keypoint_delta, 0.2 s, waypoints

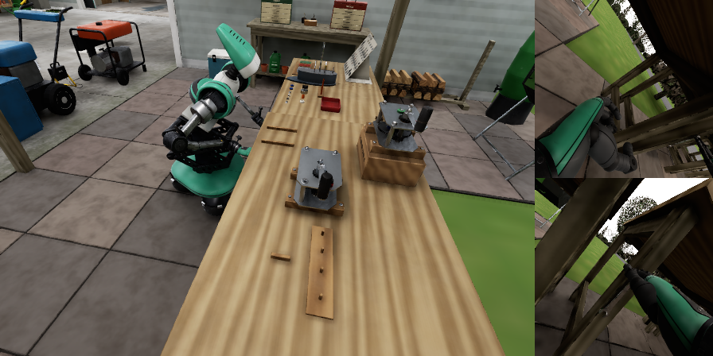R -9 927 1304, 54 80 -25, 74 -59 -32, 28, tips 55 104 74, 26 141 100, 5 154 101, -17 145 97, -40 123 85. L 55 953 1738, -5 7 -100, -98 -20 3, 28, tips 16 -17 107, 16 -77 108, 6 -44 74, -10 -40 66, -22 -39 59. Base. Camera 1447, 3 62 78, 100 -5 0

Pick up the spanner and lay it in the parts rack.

R498500500501502502506495499t500500500i501502497m500501499r500500500l500500500 L500500500504501500496499500i500500500m500500500r500500500l500500499 B500500500
